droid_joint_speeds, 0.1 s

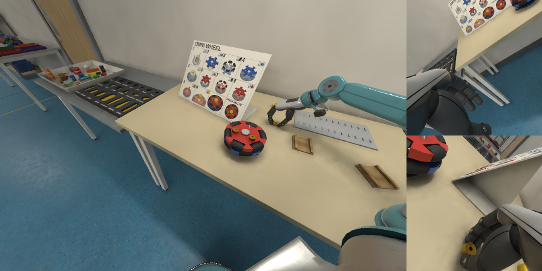R joints 51 87 -43 85 111 -53 -38, 508 -520 15, 3 1 -100, 89 45 3, 17, tips 15 31 124, 24 63 125, 7 64 125. L joints -7 75 60 131 105 -91 1, 363 361 173, 0 0 -100, -82 58 0, 31, tips 15 -24 125, 24 -70 126, 6 -70 125. Torso joints 198. Base. Head -23 44. Camera 192 -31 404, 66 -27 -70, -38 -92 0

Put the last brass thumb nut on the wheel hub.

[0.00, -0.01, 0.00, -0.01, -0.01, -0.01, 0.00, 1.00, 0.005, 0.009, -0.007, 0.000, 0.000, 0.000, 0.000, 0.000, 0.000, 0.00, 0.00, -0.01, 0.00, 0.00, 0.01, 0.00, 0.67, 0.000, 0.000, 0.000, 0.000, 0.000, 0.000, 0.000, 0.000, 0.000, 0.000, 0.000, 0.000, 0.00, 0.00, 0.00]
